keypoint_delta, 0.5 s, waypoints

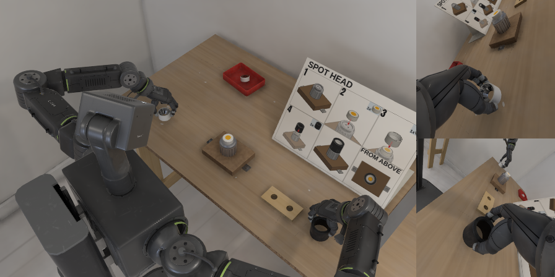R 268 1103 611, 0 100 0, -62 0 78, 48, tips 13 8 104, 20 70 106, 6 68 105, -8 36 47, -18 35 43. L -201 1104 1066, 0 100 0, -100 0 -6, 38, tips 13 -12 104, 20 -63 105, 5 -62 105, -8 -34 49, -18 -33 44. Base. Camera 1156, -3 76 65, 100 5 0

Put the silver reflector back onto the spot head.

R500500499492500512509500490t501522497i499490499m500489498r500499500l500500500 L560450460515500501485500499t501492499i500502499m500506498r499499499l500499499 B500500500
